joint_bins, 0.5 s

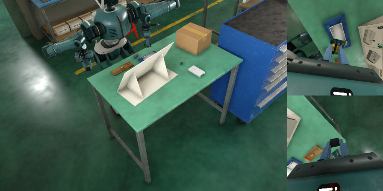R joints 113 88 -87 122 -75 112 -114, 312 -390 973, 0 0 -100, -50 -87 0, 27. L joints 109 39 -91 126 -71 90 -36, 323 110 938, 0 0 -100, 84 -54 0, 19. Torso joints 280. Base. Camera 1579 -762 1943, -59 37 -72, 60 79 -9

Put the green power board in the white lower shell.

128 128 128 128 128 128 128 0 119 130 113 129 110 117 186 0 128 128 128 128
